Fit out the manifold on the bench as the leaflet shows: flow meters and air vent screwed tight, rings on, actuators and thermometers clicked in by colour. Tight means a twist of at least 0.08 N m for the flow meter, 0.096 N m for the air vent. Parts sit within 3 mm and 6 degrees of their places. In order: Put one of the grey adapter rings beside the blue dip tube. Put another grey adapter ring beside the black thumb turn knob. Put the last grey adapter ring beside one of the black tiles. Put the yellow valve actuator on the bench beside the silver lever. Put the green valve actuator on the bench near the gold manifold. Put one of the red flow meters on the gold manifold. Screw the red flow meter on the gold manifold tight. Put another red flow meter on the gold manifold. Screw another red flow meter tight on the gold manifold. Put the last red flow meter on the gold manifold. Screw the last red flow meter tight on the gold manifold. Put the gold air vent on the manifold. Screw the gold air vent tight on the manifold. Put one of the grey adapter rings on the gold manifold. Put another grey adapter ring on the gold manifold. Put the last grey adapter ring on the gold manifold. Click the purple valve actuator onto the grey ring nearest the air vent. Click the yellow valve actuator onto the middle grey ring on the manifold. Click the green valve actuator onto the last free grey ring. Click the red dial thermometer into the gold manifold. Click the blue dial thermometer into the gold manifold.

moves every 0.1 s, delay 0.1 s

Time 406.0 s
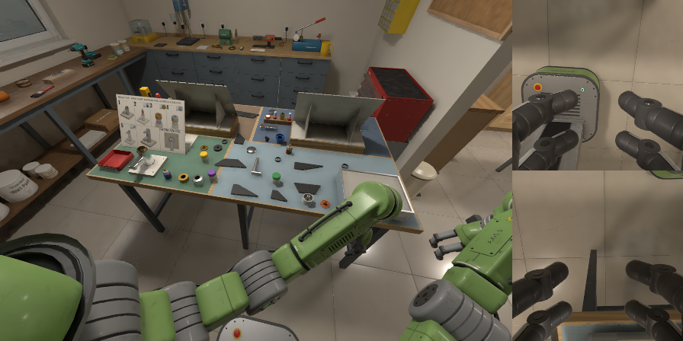C547 R647648304500600500402500519045t518470646i518530647m482530647r482470647e587606260 L566651310500600500599500485031t518523646i518477646m482477646r482523646e502615277 E511547

B521496499
B527495499
B532494499
B537494499
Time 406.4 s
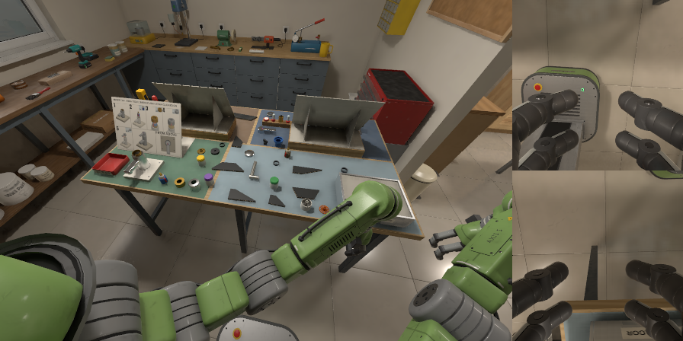C547 R647648304500600500402500519045t518470646i518530647m482530647r482470647e587606260 L566651310500600500599500485031t518523646i518477646m482477646r482523646e502615276 E511547

B541493499
B545492499
B549491499
B553491498
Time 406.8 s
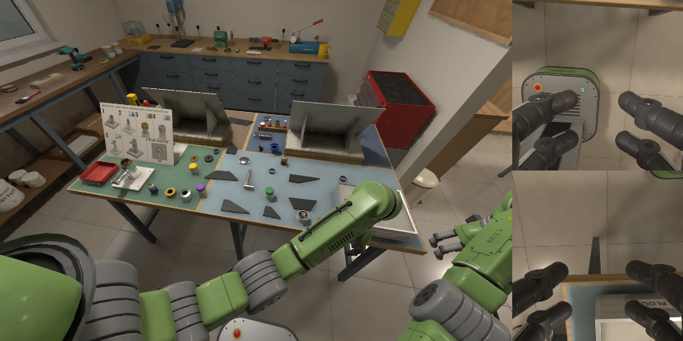C547 R647648304500600500402500519045t518470646i518530647m482530647r482470647e587606260 L566651310500600500599500485031t518523646i518477646m482477646r482523646e502615276 E511547

B556490498
B559490498
B560489499
B562489498
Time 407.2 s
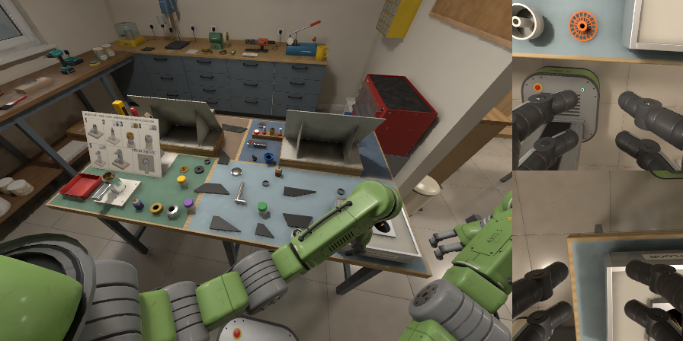C547 R647648304500600500402500519045t518470646i518530647m482530647r482470647e587606260 L566651309500600500599500485031t518523646i518477646m482477646r482523646e502615276 E511547

B562489498
B562490498
B561490499
B561489498
